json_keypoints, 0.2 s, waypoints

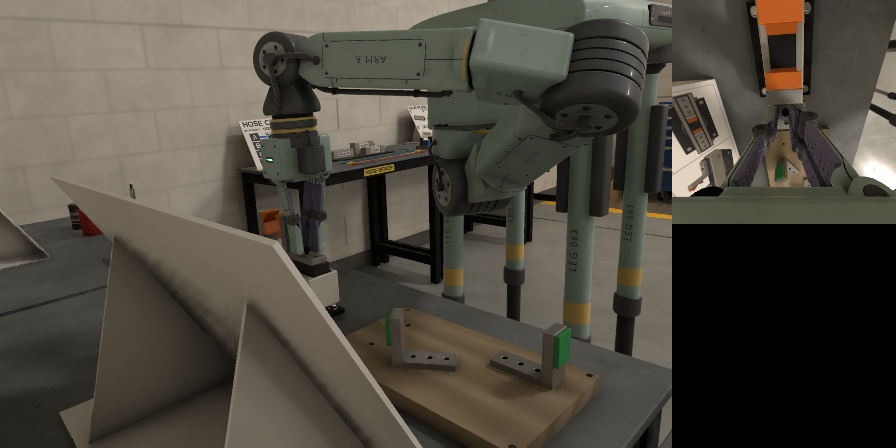R 569 -34 130, 0 0 -100, -100 2 0, 14. Base. Camera 934 523 315, -59 -77 -24, -78 62 -7
{"arm": {"points": [569.3, -34.2, 250.2, 586.0, -34.3, 130.1, 552.0, -33.5, 130.2]}, "base": [0.0, 0.0, 0.000]}

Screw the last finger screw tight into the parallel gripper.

{"arm": {"points": [569.0, -33.9, 250.4, 585.8, -33.7, 130.4, 551.8, -33.7, 130.4]}, "base": [-0.1, 0.1, 0.000]}
